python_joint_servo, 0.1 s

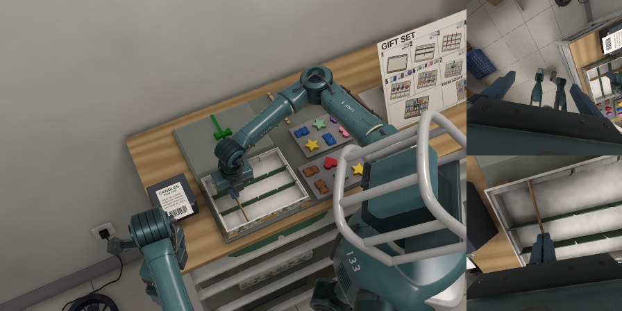R joints 89 47 -99 102 -93 81 106, 461 -211 915, 0 0 -100, -77 -64 0, 1. L joints 117 32 -89 83 -69 107 -126, 477 158 1189, 0 0 -100, 0 -100 0, 110. Torso joints 405. Base. Camera 186 483 2147, 21 -55 -81, -96 -26 -7
right.servo_j([1.553, 0.821, -1.729, 1.781, -1.624, 1.407, 1.845])
right.gripper.move(0.001)
left.servo_j([2.034, 0.562, -1.559, 1.443, -1.203, 1.869, -2.200])
left.gripper.move(0.110)
torso.move(0.405)
base.move(0.000, 0.000, 0.000)

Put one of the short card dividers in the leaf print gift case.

right.servo_j([1.532, 0.820, -1.737, 1.776, -1.644, 1.387, 1.845])
right.gripper.move(0.000)
